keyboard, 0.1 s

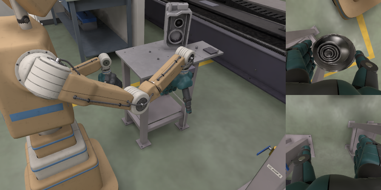R 201 718 846, 0 100 0, -48 0 87, 156, tips 0 -96 181, 43 93 184, 14 93 184, -14 93 184, -43 93 184. L -228 897 1109, 1 100 0, -100 1 1, 142, tips 0 87 181, 43 -81 184, 14 -81 184, -14 -81 184, -43 -81 184. Camera 1406, 1 63 77, 100 -1 0

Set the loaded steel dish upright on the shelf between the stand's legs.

R> a1 f8 L> f9 x15
